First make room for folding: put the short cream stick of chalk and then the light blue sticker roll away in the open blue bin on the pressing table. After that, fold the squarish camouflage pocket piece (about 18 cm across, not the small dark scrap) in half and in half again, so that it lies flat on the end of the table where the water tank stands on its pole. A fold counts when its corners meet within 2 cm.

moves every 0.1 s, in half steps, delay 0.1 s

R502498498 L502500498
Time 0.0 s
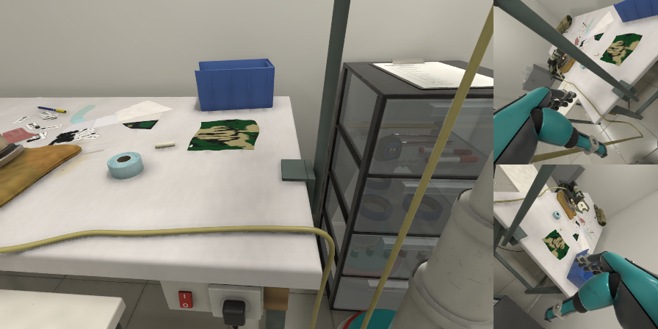C531 R566481395500600500400500508063t510492581i514569582m503570583r492570580l481569568e636435404 L551490336500600500600500491063t510508581i514431582m503430583r492430580l481431568e587467285

R502502498 L502502498
R502512498e503518493 L502512498e500512500
R502524498e503536490 L502524498e500528500
R502536498e503546492 L504536497e500540502
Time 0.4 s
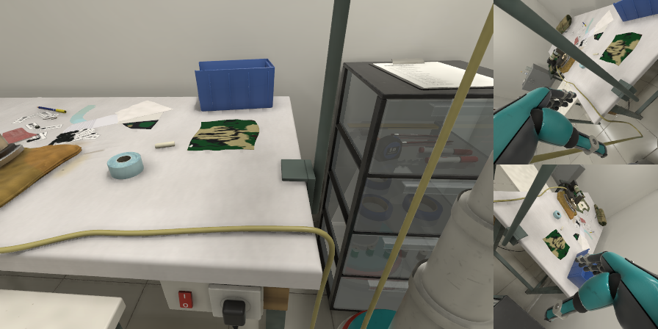C531 R566485396500600500400500508063t510492581i514569582m503570583r492570580l481569568e636439402 L551494336500600500600500491063t510508581i514431582m503430583r492430580l481431568e587470285

R502546498e501550492 L502544498e500544500
R502554498e503562481 L502554498e502544498
R502548498e503564477 L502550498e502542500
R502542498e503558481 L502542498e500542500
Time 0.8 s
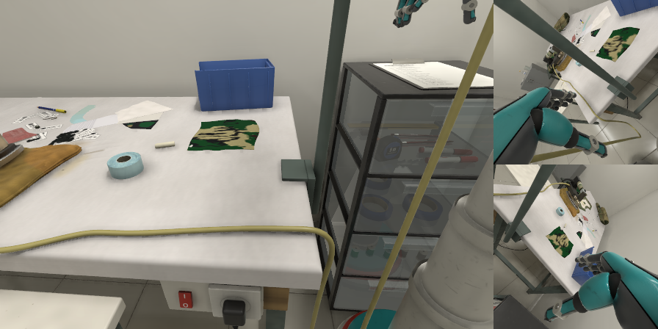C531 R566495396500600500400500508063t510492581i514569582m503570583r492570580l481569568e637452399 L551504336500600500600500491063t510508581i514431582m503430583r492430580l481431568e587479285

R502540498e502554486 L502540498e500542500
R502540498e502552488 L502540498e500542500
R502540498e501550490 L502540498e500542500
R502542498e501548492 L502540498e500542500
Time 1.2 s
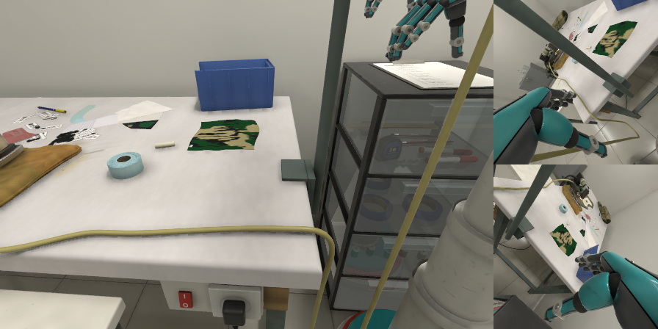C531 R566504396500600500400500508063t510492581i514569582m503570583r492570580l481569568e637463396 L551513336500600500600500491063t510508581i514431582m503430583r492430580l481431568e587488285

R502542498e499546494 L502540498e500542500
R502540498e499544496 L502540498e500542500
R502540498e500542498 L502540498e498542500
R502542498e498542500 L502542498e500542500
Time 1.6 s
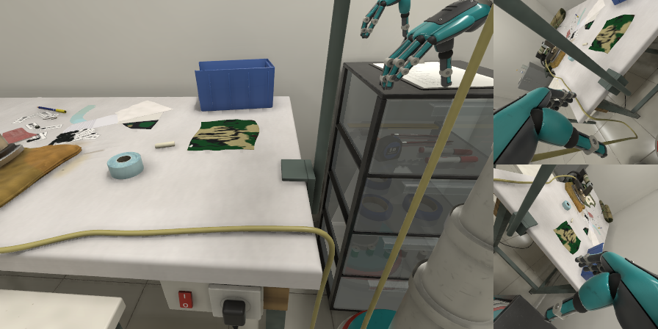C531 R566513396500600500400500508063t510492581i514569582m503570583r492570580l481569568e637473395 L551522336500600500600500491063t510508581i514431582m503430583r492430580l481431568e587498285

R502542498500500498500e498540500 L502540498e500542500
R504540497e498540500 L502538498e500542500
R502534498e500538502 L502532498e498542502
R502522498e501530504 L502522498e496536503
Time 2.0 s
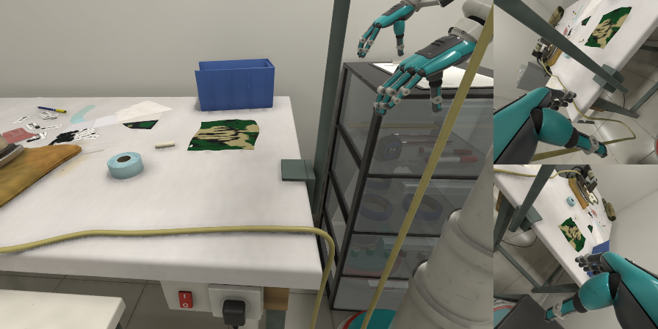C531 R566522396501600500400501508063t510492581i514569582m503570583r492570580l481569568e637481395 L551530336500600500600500491063t510508581i514431582m503430583r492430580l481431568e587507285

hold
L502502498
R502500498
hold
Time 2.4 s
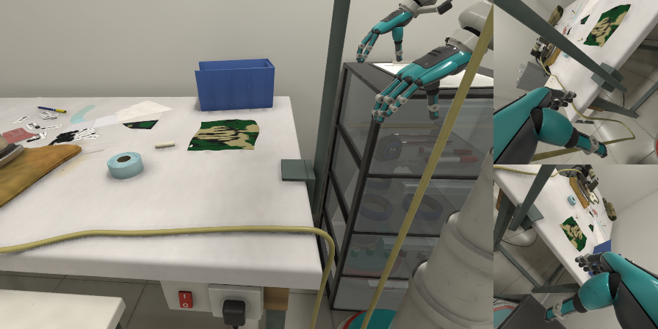C531 R566523396501600500400501508063t510492581i514569582m503570583r492570580l481569568e637483395 L551532336500600500600500491063t510508581i514431582m503430583r492430580l481431568e586509285

hold
R468494517503514504500t500504501i500497501m500495500r500495500l500497502
R436490534503530510500t500512501i500488501m500488500r500488500l500491504
R421488540504536512500t500512501m500488500r500488500l500491504
R421488540506536513500t500506500i500495500m500501500r500496500l500496502
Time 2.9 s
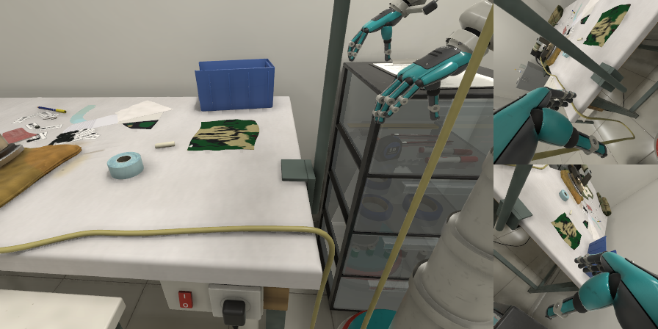C531 R557522401497600501403497522052t510500583i514562584m503562583r492562580l481563570e627492397 L551532336500600500600500491063t510508581i514431582m503430583r492430580l481431568e586509285

R423486539506536513500t501515499i500495500m500497500r500497500l500497501
R425486539506536511500t500502500i500500499m500498500
R427488539506534511500t501516498i500492499m500491499
R429490541506534513500t500495500i500500499m500497500
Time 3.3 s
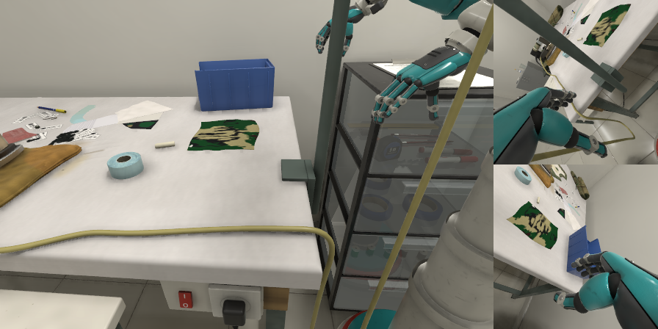C531 R540519410490599507413488547037t510510583i514556583m503558583r492557580l481559572e609500398 L551532336500600500600500491063t510508581i514431582m503430583r492430580l481431568e586509285

R437492541508536511500
R445496540509536507500t499491500i500503500
R451498539509536505500m500501500
R453500541509536507500
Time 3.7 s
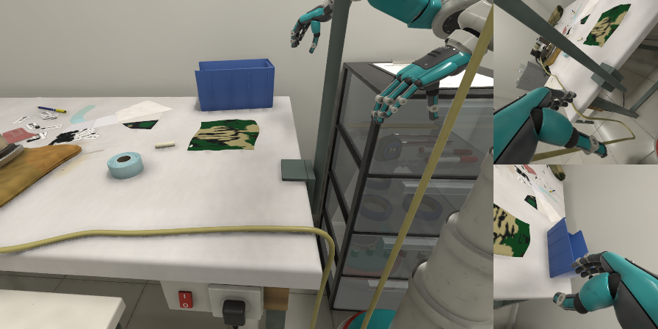C531 R525518420486598517431479570040t510506582i514556582m503556583r492557580l481558572e594502395 L551532336500600500600500491063t510508581i514431582m503430583r492430580l481431568e586509285

R454500543507536507500
R454500543507536507500
R454500543509538505500
R453500541509538505500
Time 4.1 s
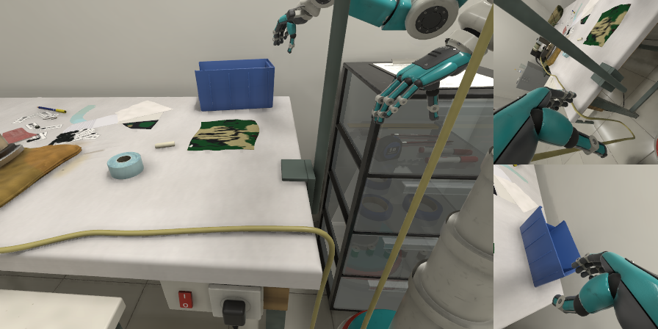C531 R515519429487596524451473583041t510505582i514556582m503556583r492557580l481558572e578500393 L551532336500600500600500491063t510508581i514431582m503430583r492430580l481431568e586509285

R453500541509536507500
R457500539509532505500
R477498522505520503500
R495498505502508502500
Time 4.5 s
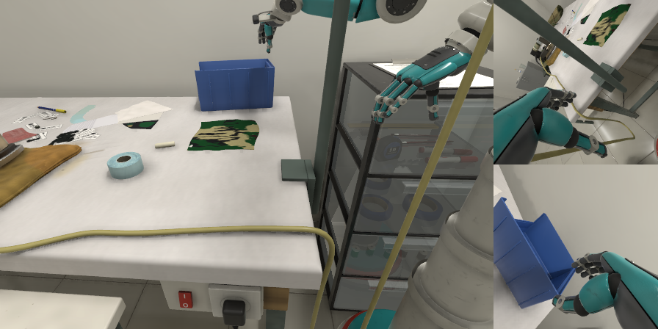C531 R505519438491594533474466590041t510505582i514556582m503556583r492557580l481558572e564491391 L551532336500600500600500491063t510508581i514431582m503430583r492430580l481431568e587509285

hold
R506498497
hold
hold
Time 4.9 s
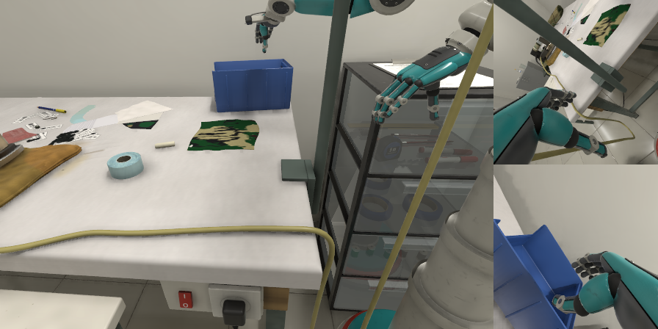C531 R505519438491594533476466591041t510505582i514556582m503556583r492557580l481558572e564491391 L551532336500600500600500491063t510508581i514431582m503430583r492430580l481431568e587509285

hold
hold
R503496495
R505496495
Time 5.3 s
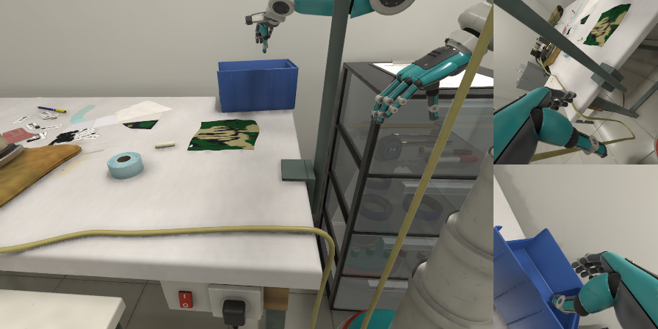C531 R505519438491594533476466591041t510505582i514556582m503556583r492557580l481558572e564491391 L551532336500600500600500491063t510508581i514431582m503430583r492430580l481431568e587509285

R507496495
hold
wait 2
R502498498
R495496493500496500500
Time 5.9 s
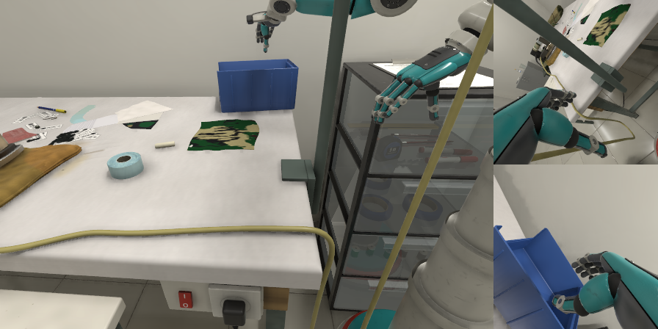C531 R506519438491594533476466591041t510505582i514556582m503556583r492557580l481558572e564491391 L551532336500600500600500491063t510508581i514431582m503430583r492430580l481431568e587509285

R483492482498488502500
R467488468496480503500e490490501
R453482452497470505500e486484504
R440480438495462505500e484482500
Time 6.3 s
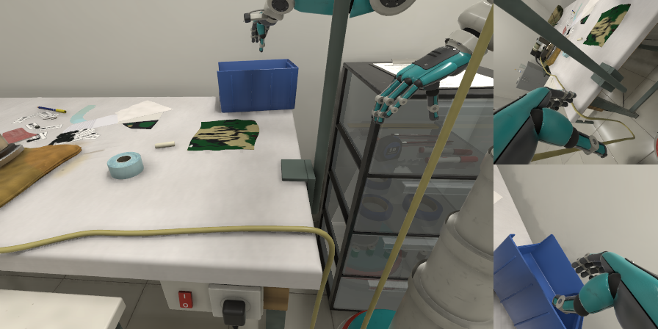C531 R500517433487594530466467588041t510505582i514556582m503556583r492557580l481558572e563490391 L551532336500600500600500491063t510508581i514431582m503430583r492430580l481431568e587509285

R432476423495454505500e479478497
R430474407495446505500e477476495
R432472395495440505500e477474495
R439474388496438503500e477472495
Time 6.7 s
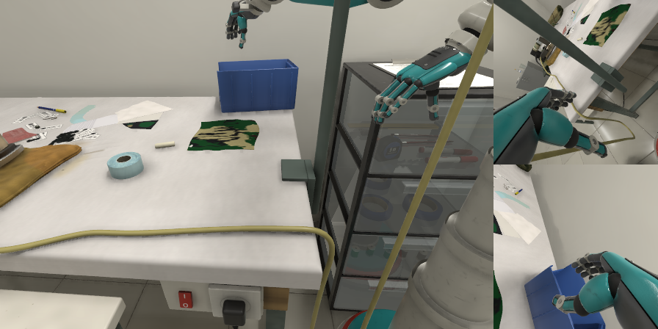C531 R484513416475595520438468572041t510505582i514556582m503556583r492557580l481558572e559485391 L551532336500600500600500491063t510508581i514431582m503430583r492430580l481431568e587509285

R451478382498436500500e475468496
R463484382498436498500e477466495
R478490388497438496500e479466495
R490496400499442494500e479464497
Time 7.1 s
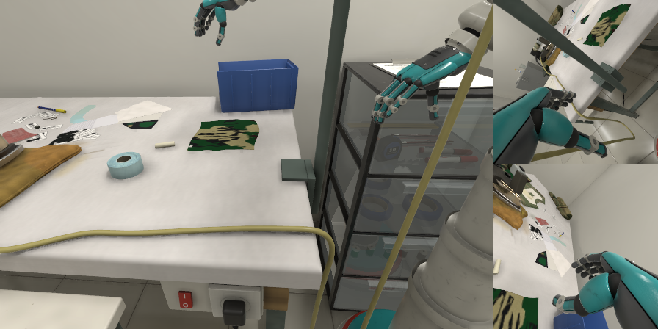C531 R474509391470595505412470536041t510505582i514556582m503556583r492557580l481558572e554479390 L551532336500600500600500491063t510508581i514431582m503430583r492430580l481431568e587509285

R500500415501448494500e481464497
R509504434501454492500e484466498
R513508454501462492500e486466500
R515508476501470494500e488468500
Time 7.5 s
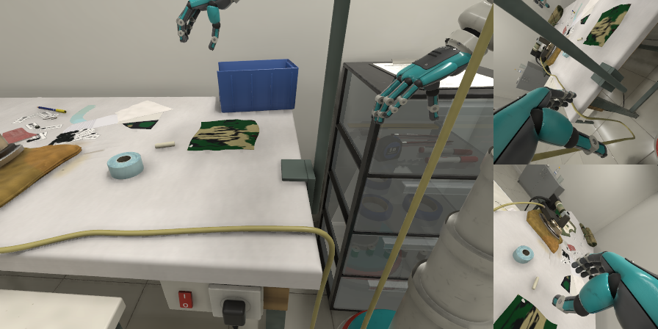C531 R474510374475597495403475502041t510505582i514556582m503556583r492557580l481558572e551471391 L551532336500600500600500491063t510508581i514431582m503430583r492430580l481431568e587509285

R515506494501480494500e492468501
R515506506503486495500e492470501
R514504516503492495500e494474503
R511500523504496497500e496478503
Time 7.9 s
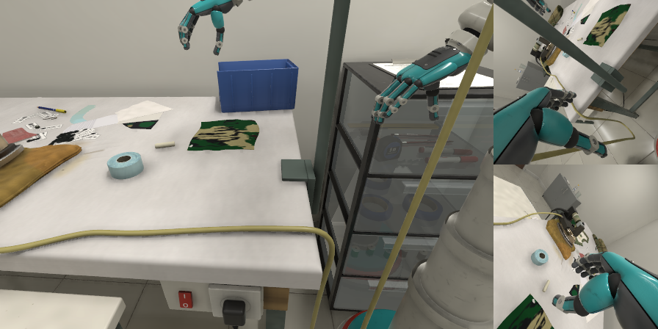C531 R476512374480598494403479487041t510505582i514556582m503556583r492557580l481558572e550465392 L551532336500600500600500491063t510508581i514431582m503430583r492430580l481431568e587509285

R510496527504500499500e496478503
R508494529e498484502
R508494525502504502500e501490504
R507494519e500492502
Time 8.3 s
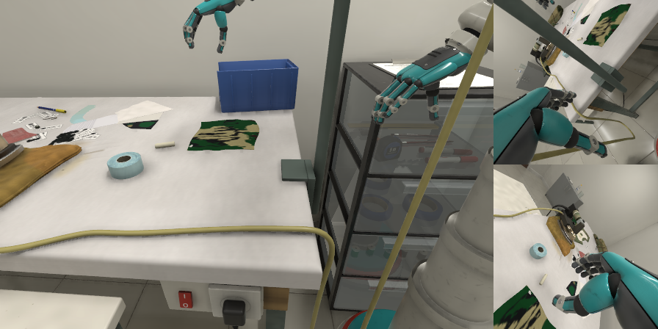C531 R476512381480598496403480487041t510505582i514556582m503556583r492557580l481558572e550460393 L551532336500600500600500491063t510508581i514431582m503430583r492430580l481431568e587509285

R506494511502502502500
R505496503
R506498499
hold
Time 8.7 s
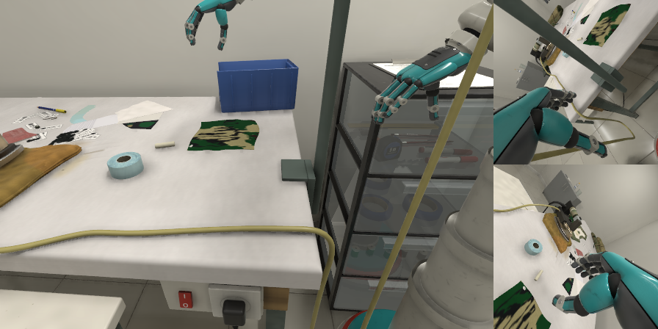C531 R476511383479598497403479488041t510505582i514556582m503556583r492557580l481558572e550460393 L551532336500600500600500491063t510508581i514431582m503430583r492430580l481431568e587509285

hold
hold
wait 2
R507496495
hold
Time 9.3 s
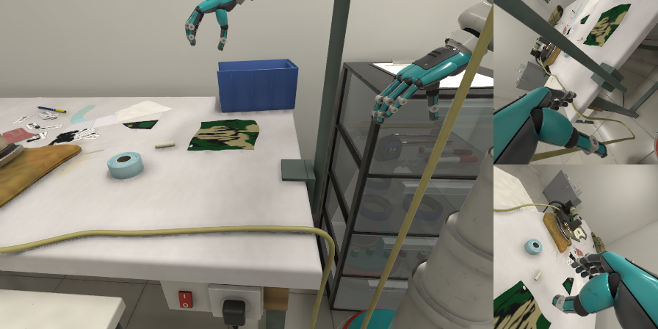C531 R477511383479598497403479488041t510505582i514556582m503556583r492557580l481558572e550459393 L551532336500600500600500491063t510508581i514431582m503430583r492430580l481431568e587509285

R507498495
hold
hold
hold
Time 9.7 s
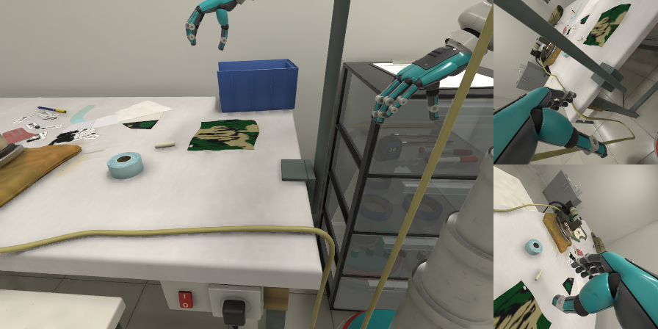C531 R477511383479598497403479488041t510505582i514556582m503556583r492557580l481558572e550459393 L551532336500600500600500491063t510508581i514431582m503430583r492430580l481431568e587509285

L502500500
R506496497 L502504500
Re498502500 L502508498e498508500
Re498502502 L502512498e496514501
Re501504504 L502514498e496518501
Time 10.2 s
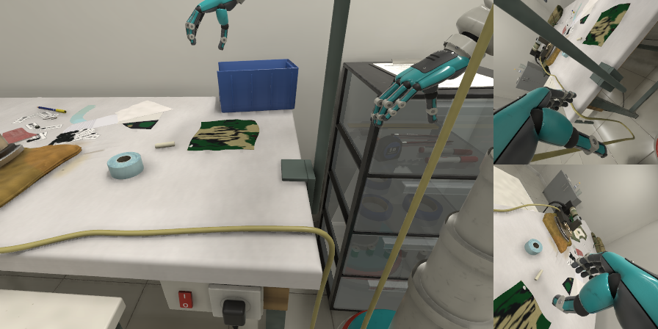C531 R477511383479598497403479488041t510505582i514556582m503556583r492557580l481558572e550459394 L551534336500600500600500491063t510508581i514431582m503430583r492430580l481431568e587511285

Re501506504 L502516498e498518500
Re501508504 L504520497e498522500
Re501508506 L504524497e496524501
Re501510506 L502526498e496528501
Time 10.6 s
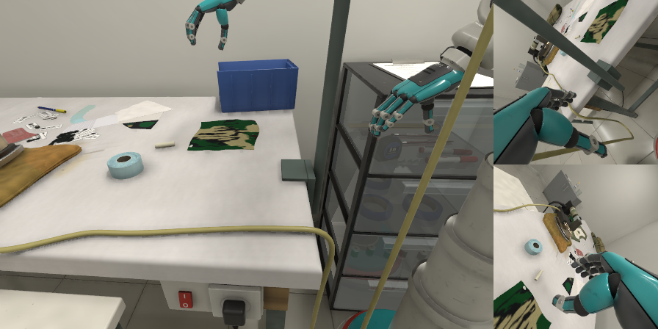C531 R477511383479598497403479488041t510505582i514556582m503556583r492557580l481558572e550460395 L551538336500600500600500491063t510508581i514431582m503430583r492430580l481431568e587515285

R506496497e503512506 L502528498e496530503
Re503514506 L502530500e496534503
Re503518506 L502534500e496536503
Re503520506 L502536498e496538501
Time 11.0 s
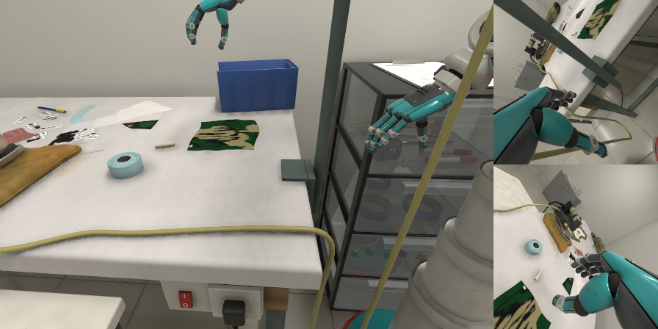C531 R477511383479598497403479488041t510505582i514556582m503556583r492557580l481558572e551463397 L551545336500600500600500491063t510508581i514431582m503430583r492430580l481431568e586522285

Re503520506 L502538498e498540500
R505496495e503522506 L502538498e498542502
Re503524504 L502540498e496542501
Re503526504 L502544498e496542501
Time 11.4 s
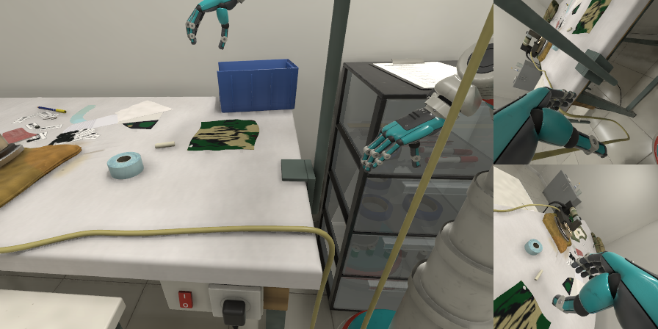C531 R477511383479598497403479488041t510505582i514556582m503556583r492557580l481558572e552467399 L551555336500600500600500491063t510508581i514431582m503430583r492430580l481431568e586531285

Re502526502 L502544500e498542500
Re500526502 L502544500e498542500
Re500528500 L502546498e498542500
Re500528500 L502546498e498542498
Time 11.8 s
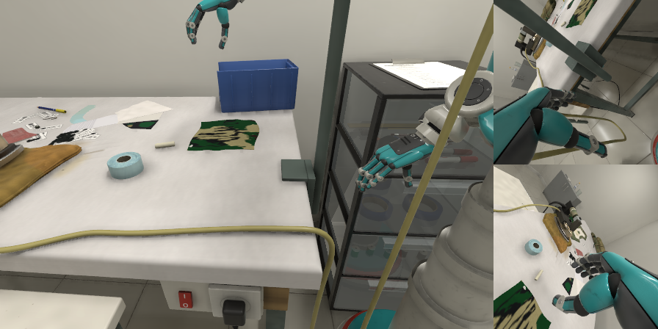C531 R477511383479598497403479488041t510505582i514556582m503556583r492557580l481558572e553472400 L551565336500600500600500491063t510508581i514431582m503430583r492430580l481431568e586540285

Re500528498 L502546498e498542498
Re498528498 L502544498e498542500
Re497530496 L502542498e496542501
Re497530496 L502540498e496542501
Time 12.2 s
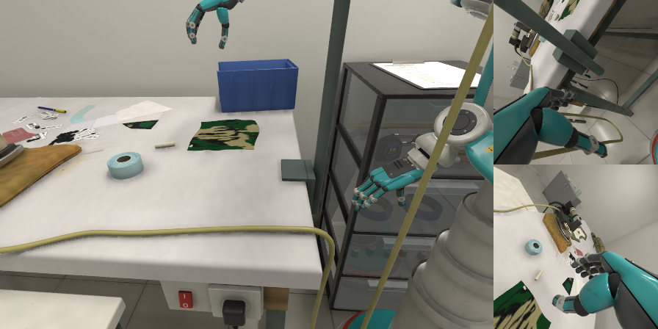C531 R477511383479598497403479488041t510505582i514556582m503556583r492557580l481558572e554477400 L551575336500600500600500491063t510508581i514431582m503430583r492430580l481431568e586549285

Re497530494 L502538498e496542501
Re495530495 L502540500e496542501
R504500497e495530493 L502540500e496542503
Re495530493 L502538498e496542503
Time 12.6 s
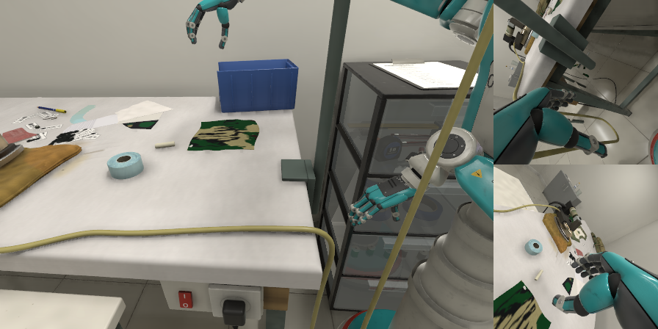C531 R477511383479598497403479488041t510505582i514556582m503556583r492557580l481558572e554483400 L551582336500600500600500491063t510508581i514431582m503430583r492430580l481431568e586558285

Re495530491 L502538498e496542501
Re493530491 L502536498e496542501
Re492530489 L502534498e496542503
R504500497e492530487 L502532500e496542503
